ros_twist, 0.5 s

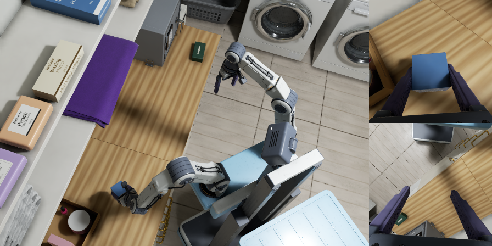R 571 3 1358, 0 0 -100, 0 100 0, 80. L 472 580 991, 67 12 -73, 17 -98 0, 60. Camera -146 737 2822, 38 -29 -88, -48 -87 8

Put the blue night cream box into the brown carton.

right_twist: {linear: {x: 0.000, y: 0.000, z: 0.000}, angular: {x: 0.00, y: 0.00, z: 0.00}}
right_gripper: {position: 0.080}
left_twist: {linear: {x: 0.058, y: 0.230, z: 0.005}, angular: {x: 0.01, y: -0.01, z: 0.69}}
left_gripper: {position: 0.049}
